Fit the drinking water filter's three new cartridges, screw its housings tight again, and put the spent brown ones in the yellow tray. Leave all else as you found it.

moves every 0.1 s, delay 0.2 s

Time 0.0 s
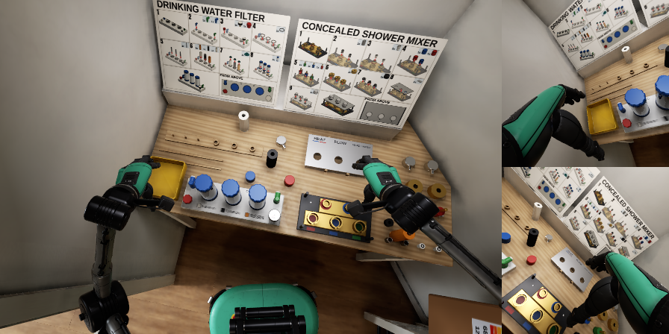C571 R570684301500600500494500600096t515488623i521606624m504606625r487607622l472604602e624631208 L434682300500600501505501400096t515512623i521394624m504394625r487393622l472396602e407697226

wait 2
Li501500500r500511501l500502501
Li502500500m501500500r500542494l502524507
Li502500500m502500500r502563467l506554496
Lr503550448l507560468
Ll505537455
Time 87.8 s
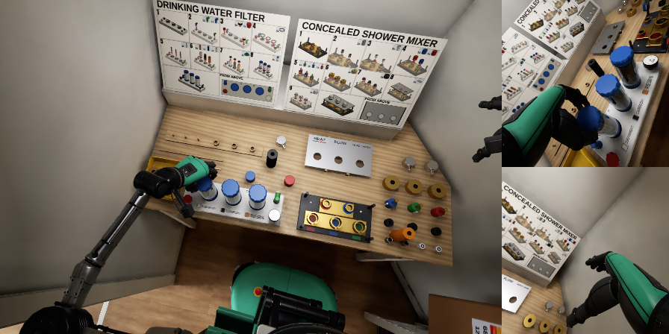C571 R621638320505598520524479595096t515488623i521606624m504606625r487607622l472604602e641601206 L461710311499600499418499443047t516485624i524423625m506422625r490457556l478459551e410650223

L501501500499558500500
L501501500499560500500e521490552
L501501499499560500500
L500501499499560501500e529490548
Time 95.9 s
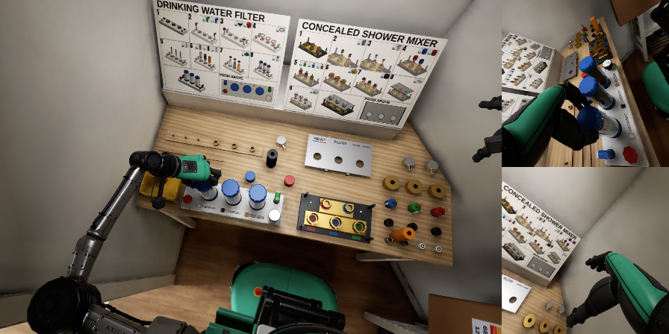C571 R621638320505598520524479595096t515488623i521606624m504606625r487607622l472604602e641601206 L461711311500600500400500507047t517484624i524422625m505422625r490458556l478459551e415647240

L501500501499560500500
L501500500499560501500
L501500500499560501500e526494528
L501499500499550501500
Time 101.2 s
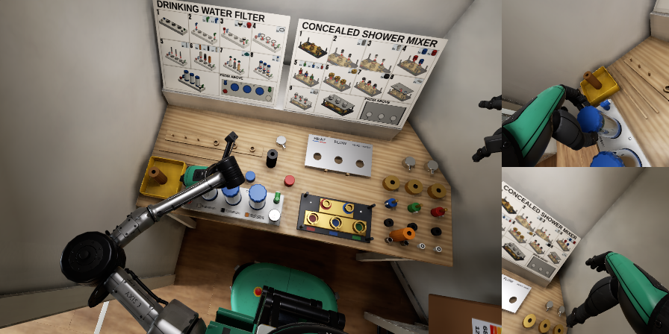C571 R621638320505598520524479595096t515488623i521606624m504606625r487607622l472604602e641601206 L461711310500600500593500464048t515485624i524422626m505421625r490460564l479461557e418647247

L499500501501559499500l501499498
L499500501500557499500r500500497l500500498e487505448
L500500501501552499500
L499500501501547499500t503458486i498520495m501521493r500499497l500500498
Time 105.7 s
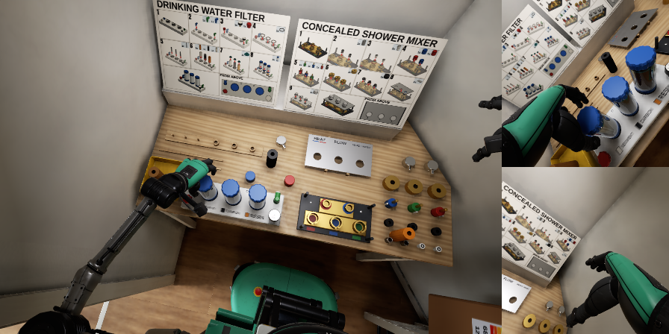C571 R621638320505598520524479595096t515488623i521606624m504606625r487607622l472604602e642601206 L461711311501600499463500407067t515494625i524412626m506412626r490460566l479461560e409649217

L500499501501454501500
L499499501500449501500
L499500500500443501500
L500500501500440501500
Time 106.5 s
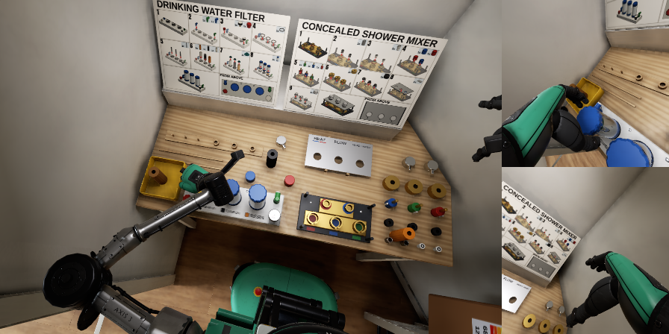C571 R621639320505598520524479595096t515488623i521606624m504606625r487607622l472604602e642601206 L461712310501600501593499464067t515494625i524412626m506412626r490460566l479461560e419647248

L501499499498464501500
L500499499499480501500
L500499499499492500500
hold
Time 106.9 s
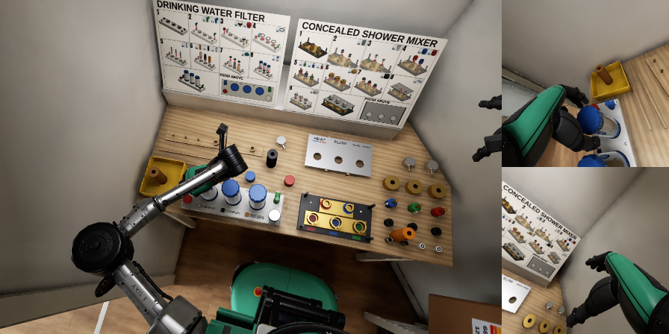C571 R621638320505598520524479595096t515488623i521606624m504606625r487607622l472604602e642602206 L461711310499600501598501519067t515494625i524412626m506412626r490460566l479461560e427647258

hold
L500500500500501501500t500499500i500501500m500502500
L500500500500502500500t500494500i500507500m500507500
L500500500500505500500t500489500i500512500m500512500
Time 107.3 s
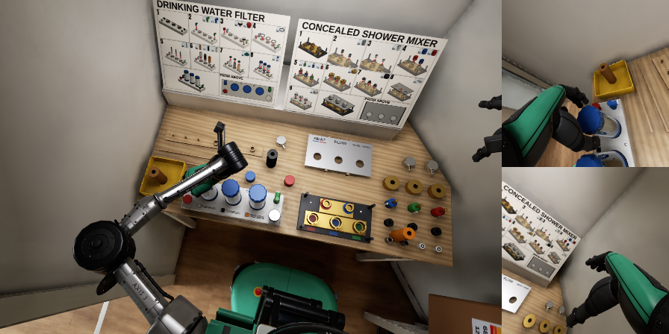C571 R621638320505598520524479595096t515488623i521606624m504606625r487607622l472604602e642602206 L461711310499600500598501520066t515494625i524413626m506413626r490460566l479461560e427647259

L500500500500510500500t500489500i500512500m500512500
L500500499500519500500t500490500i500505500m500506500
L500500500500529500500t500494499i499504499m500504498
L500500500500543500500t501476495i498511498m500511496r500499498l500500498
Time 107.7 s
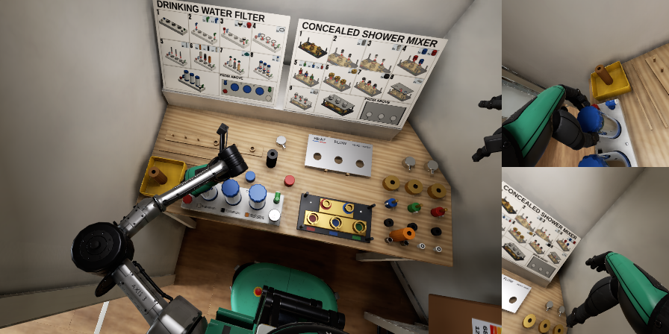C571 R621638320505598520524479595096t515488623i521606624m504606625r487607622l472604602e642602206 L461711310499600500600501504050t516487625i524421626m506422626r490460566l479461560e425647256

L500500500500554500500t502461488i498520496m500519493r500500497
L500500500500559500500t503458486i498521495m500521493r500500497l501500497
L500500500500560499500t503456485i498524494m500523492r500500497
L500500500501559499500r500500497l501499497
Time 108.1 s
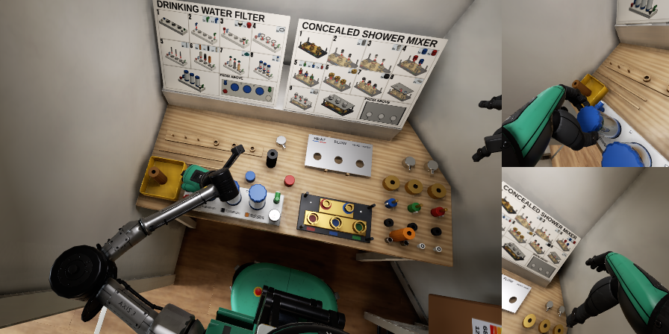C571 R621638320505598520524479595096t515488623i521606624m504606625r487607622l472604602e642602206 L461712310499600500577500436047t516485624i524422625m505422625r490460563l479461557e416648241

L500500500501558499500r500500497
L500500500501553499500m500523493r500500497l500500498
L500500500500547499500t503457485i497523495r500499497l500500498e495500475
L500500501500543499500t502459486i497522495m500522493l500500498
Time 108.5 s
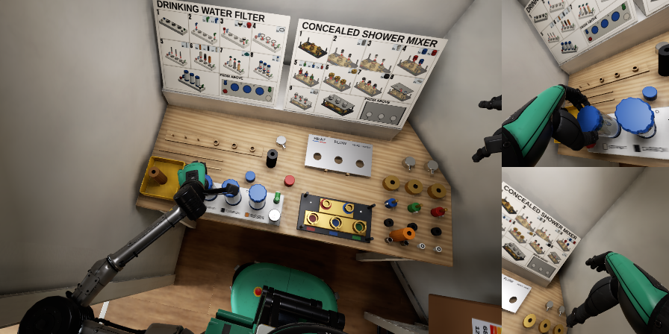C571 R621638320505598520524479595096t515488623i521606624m504606625r487607622l472604602e642602206 L461712311500600500503500400047t516485625i524423625m505423625r490460560l479460554e409648220

L500500501501541499500
L500500501501541499500t502460488i498521496m501520494r500499498l500499498
L500500501500542500500t502461488i498520496
L500500501500544500500r500499499
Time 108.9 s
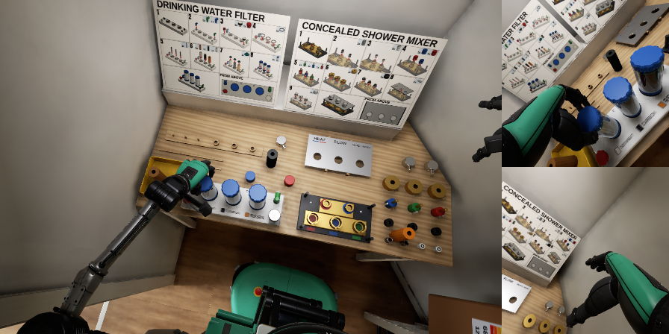C571 R621638320505598520524479595096t515488623i521606624m504606625r487607622l472604602e642602206 L461712311500600500444500417047t516485624i524423625m505423625r490459557l479460552e409648218

L500500502500545499500t502462489i497519496m500519494r499498499l500499500
L500500501499550499500t501463489l500499500
L501500501499556500500m500518495
L501500501499560500500t500464490i498519496e519497552
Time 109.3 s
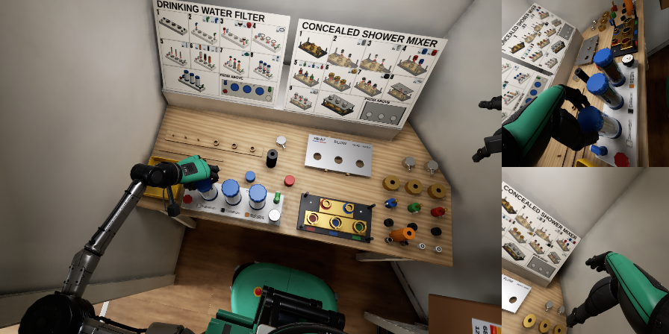C571 R621638320505598520524479595096t515488623i521606624m504606625r487607622l472604602e642602206 L461712311501600500404501471047t516485624i524423625m506423625r490457556l478458551e411648229

L501500501499560500500t500463490
L501500501499553500500t500463489
L501500501499543500500
L501500501500532501500e516497522
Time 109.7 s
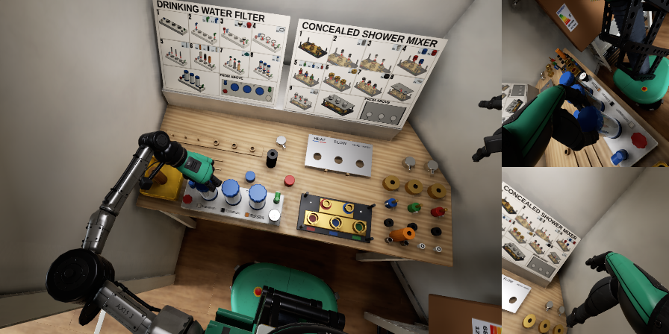C571 R621638320505598520524479595096t515488623i521606624m504606625r487607622l472604602e642601206 L461712311501600500415501552047t516485624i525423625m506423625r489457556l478458551e420648249

L501500500500523501500t500462489i497520496m500519494
L500499500499518501500
L501499501499517501500
L501500501500517501500
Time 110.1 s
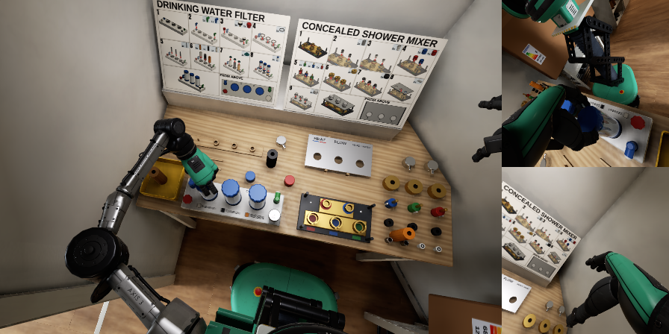C571 R621638320505598520524479595096t515488623i521606624m504606625r487607622l472604602e642601206 L461712311501600500440501580047t516485624i524423625m506423625r489457556l478458551e425647256

L501500500500516501500
L501500500500516501500
L501499500499517501500
L501499500499517501500
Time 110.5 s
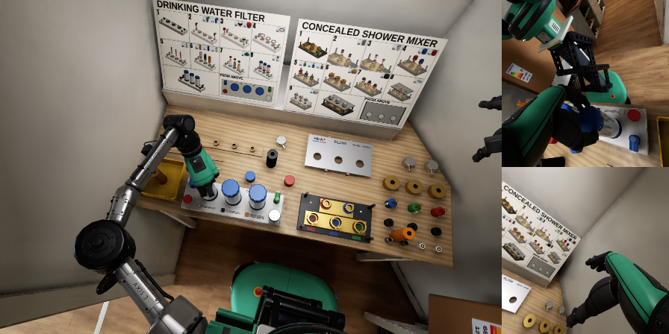C571 R621638320505598520524479595096t515488623i521606624m504606625r487607622l472604602e642601206 L461712311501600500461501592047t516485624i524423626m506423625r489457556l478458551e428647260

L501500500500517501500e507495507
L501499500500517501500
L501499500500517501500t498461488i498521495
L500500500500514500500
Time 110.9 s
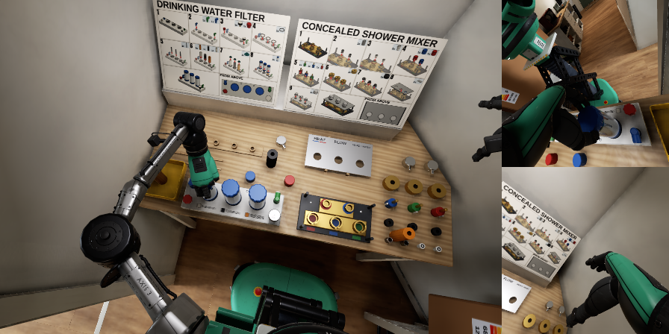C571 R621638320505598520524479595096t515488623i521606624m504606625r487607622l472604602e642601206 L462712311500600499485501599047t519485624i524422626m505423625r489457556l478458551e431646262

L500499500500510500500t494461488
L500500500500499500500
hold
Lt492461487
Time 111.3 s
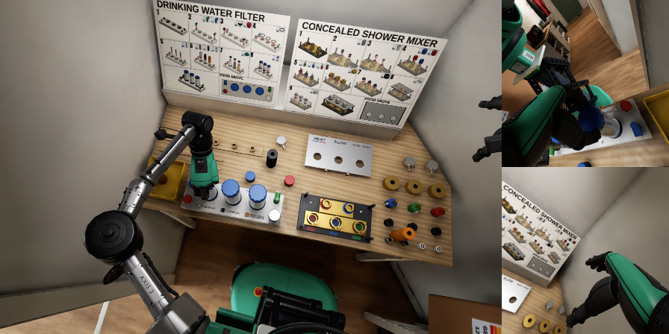C571 R621638320505598520524479595096t515488623i521606624m504606625r487607622l472604602e642601206 L462712310500600499494501600047t520485624i524423625m505424625r489457556l478458551e431646263

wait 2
Lt494466491i499518497m501516496
Lt496486498i499507499m501507499
Lt500501500i500499500m500499500
Lt500501500
Lt499501500i500499500m500498500
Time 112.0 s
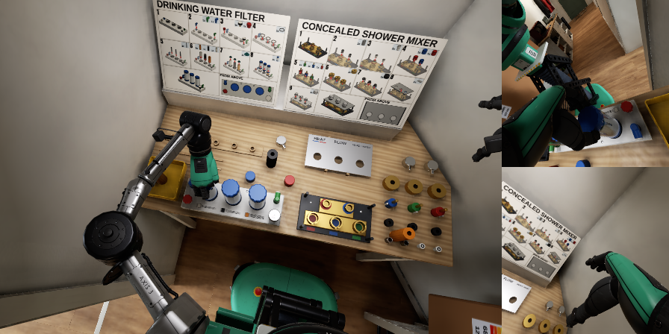C571 R621638320505598520524479595096t515488623i521606624m504606625r487607622l472604602e642601206 L462712310501600499493501600049t520487625i524422626m505423626r489457556l478458551e431646263

Lt499501500i500498500m500498500
Lt499504500i500496500m500496500
Lt497509500i500490500m501491500r500501502l500500503
Lt497507500i500492500r500502506l501502505
Lt497503500i500497500r500501504l501502506
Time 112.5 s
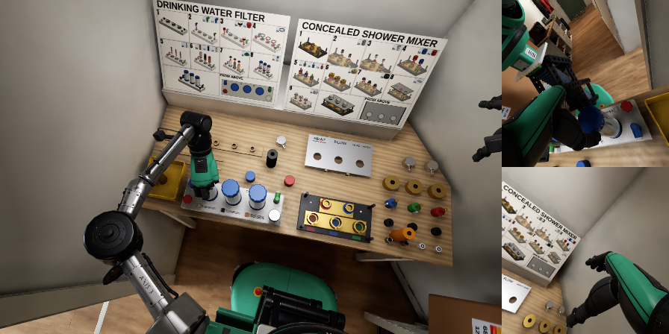C571 R621638320505598520524479595096t515488623i521606624m504606625r487607622l472604602e642601206 L462712311500600499494501600057t519490625i524418626m505419626r489457556l478458551e431646263

L500499500t498499500r500501506
L500491500r500501505
L500482500t499499500r501502503l500500502
L503480499500502500500r500500502
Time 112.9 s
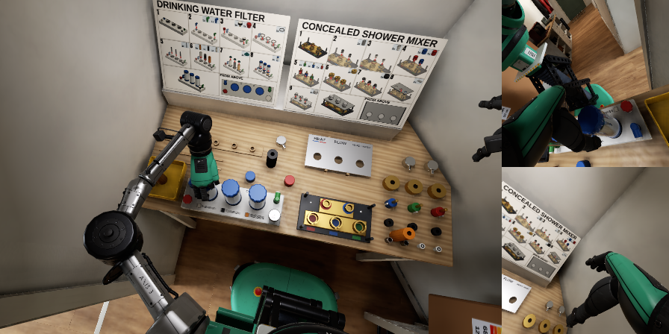C571 R621638320505598520524479595096t515488623i521606624m504606625r487607622l472604602e642601206 L462712311500600499494501600067t516495625i524412626m506412626r490459563l478460557e431646263

L509483498500505500500r500500501
L523487496500512500500l501501501
L537491493500518501500
L541497492500519501500e518494515
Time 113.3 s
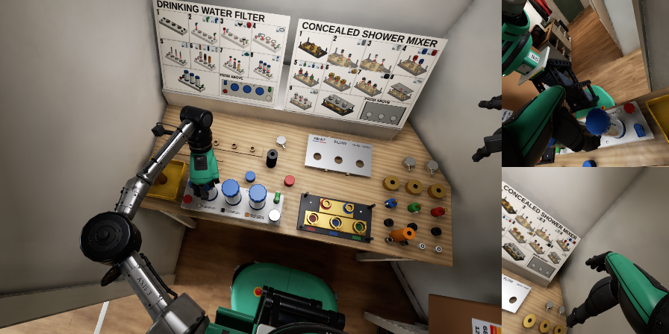C571 R620638320505598520524479595096t515488623i521606624m504606625r487607622l472604602e642601206 L466703310501600500503500600067t515494625i524412626m506412626r490460566l478460559e432644264

L537503492500518500500
L524512495500512500500
L511521497500506500500
L503522499
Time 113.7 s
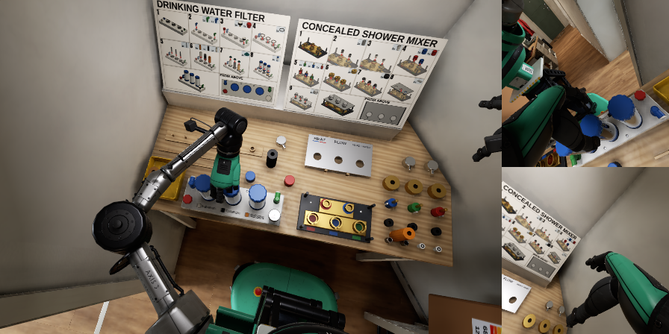C571 R621639320505598520524479595096t515488623i521606624m504606625r487607622l472604602e642601206 L481705307499600500527500596067t515494625i524412626m506412626r490460566l479461560e439643269

L500517500
L500509501
hold
hold
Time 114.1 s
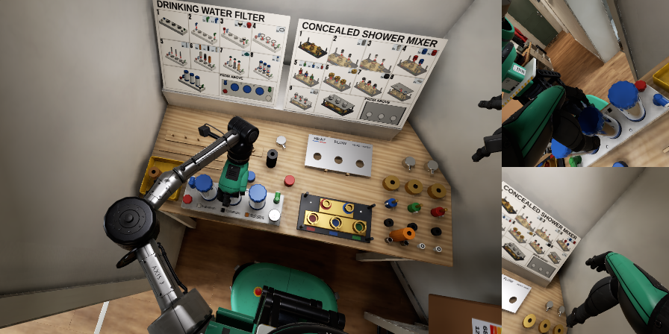C571 R620638320505598520524479595096t515488623i521606624m504606625r487607622l472604602e642601206 L482712307499600500529500596067t515494625i524412626m506412626r490460566l479461560e440646270

hold
Lt500499500m501502500
Lt500494500i500506500m501507500
L500500499500499500500t500489500i500511500m500512500
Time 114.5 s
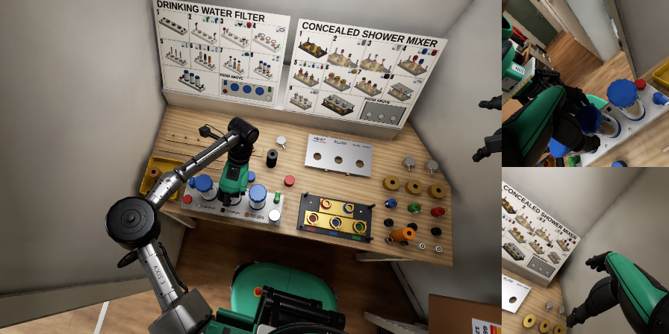C571 R621638320505598520524479595096t515488623i521606624m504606625r487607622l472604602e642601206 L482712307499600500529500596067t515494625i524412626m506413626r490460566l479461560e440646270

L501499499500498500500t500489500i500511500m500512500
L501499499500494500500t500490500i500511500m500502500
L501500500500489500500t500494499i499503499m500504498
L501500500500484500500t502477496i498511498m499512496r500500498l500500498
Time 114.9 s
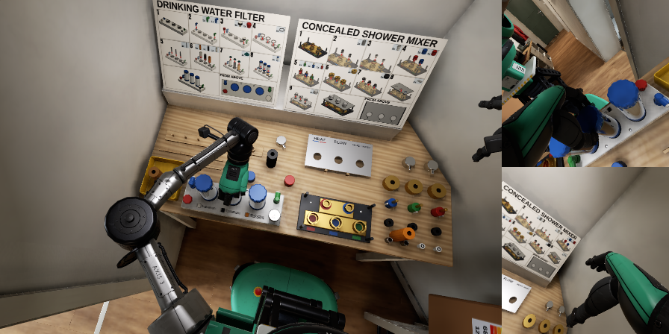C571 R621638320505598520524479595096t515488623i521606624m504606625r487607622l472604602e642601206 L482712307499600500525500597050t515487625i525421626m507421626r490460566l479461560e440646270

L500500500500478500500t504461489i497519496m499520494r500500497e494499496
L500499500500471500500t504458486i497521495m499521493r500500497l501500497
L500499500500464499500t505456485i497524495m499524493r500500497
L500499500500455499500i497524494m500524492r500500497l501499497
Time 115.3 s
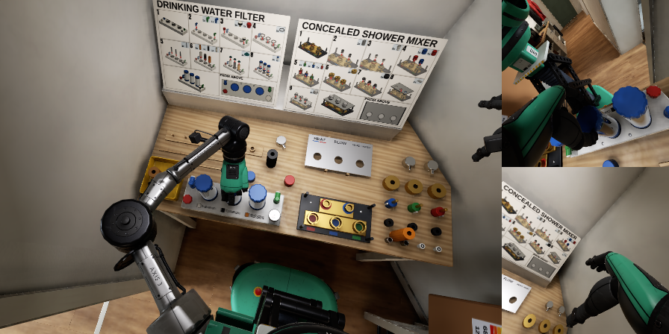C571 R621638320505598520524479595096t515488623i521606624m504606625r487607622l472604602e642601206 L482712307499600500493500600048t515485624i524422625m506422625r490460563l479461557e437646268

L500499500500448500500t504457485r500500497e473501475
L500499500500444500500m500523492r500500497l500500498
L500499500500443499500r500499497l500500498
L500499500501443499500t503458486i498523495m499522493l500500498
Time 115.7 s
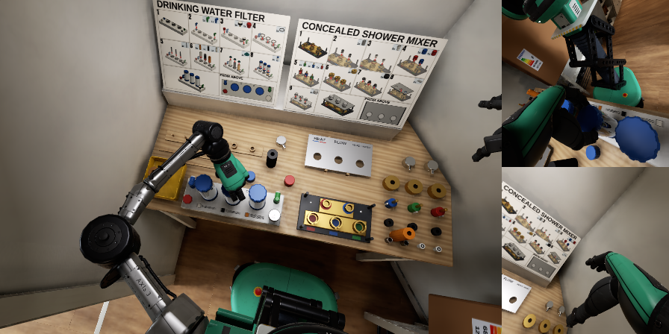C571 R621638320505598520524479595096t515488623i521606624m504606625r487607622l472604602e642601206 L482712307499600499427500569047t516485625i524422625m506423625r490460560l479460554e426647258

L500499500501444500500
L500499500500445500500t503460487i498522495m500521493r500499498l500499499
L500500500500446499500t503461488i498521496m500520494l500499499
L500499500501450499500t502462488r500499499
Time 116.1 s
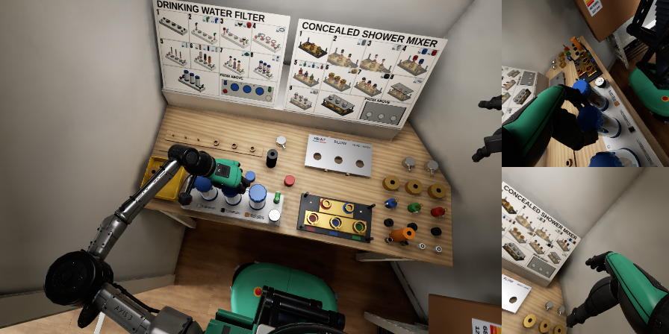C571 R621638320505598520524479595096t515488623i521606624m504606625r487607622l472604602e642601206 L482712307500600499400499492047t515485625i524422625m506423625r490459557l479460552e415648240

L500499500501455500500t502462489i497520496m500519494r499499499l500499499
L500499500500458500500t503463489e496502482
L500499500500458500500
L500499500500459500500
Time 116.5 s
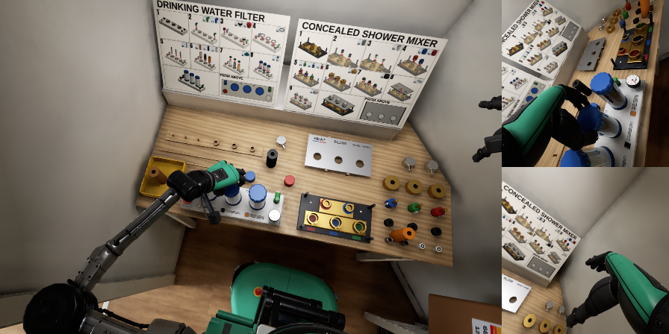C571 R621638320505598520524479595096t515488623i521606624m504606625r487607622l472604602e642601206 L482712307500600500428500430047t515485625i524422625m506423625r490458556l478458551e411648228

L500499500500458500500
L500500500500454500500
L500500500500450500500
L500500500500446501500e517499546
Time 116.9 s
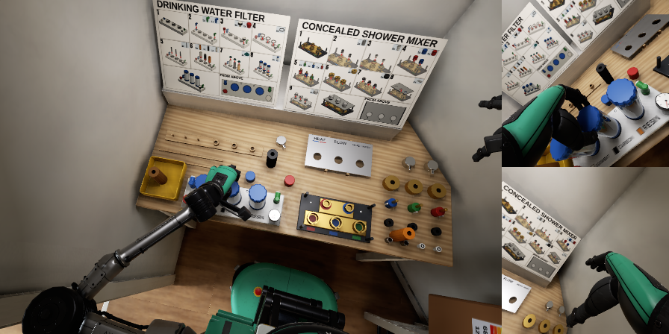C571 R621638320505598520524479595096t515488623i521606624m504606625r487607622l472604602e642602206 L481712307501600500484500401047t514485625i524422625m506423625r490458556l478458551e411649230

L500500500499444501500
L500500501499443501500e531493556
L500500500499442501500
L500500500499442502500
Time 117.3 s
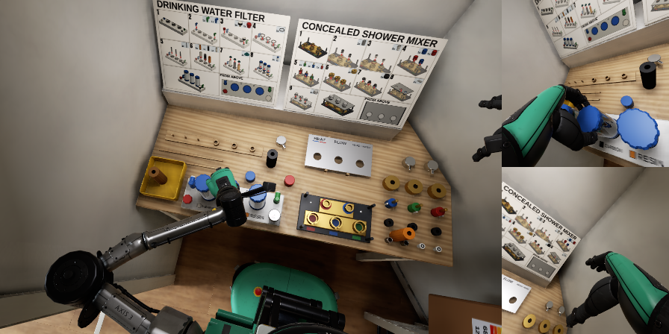C571 R621638320505598520524479595096t515488623i521606624m504606625r487607622l472604602e642601206 L481711307502600501560500420047t514485624i524423625m506423625r490458556l478458551e420648249

L500500501498445502500
L500499501498456501500
L500499500499469501500
L500500500499483500500t507462489i498519496r500499500
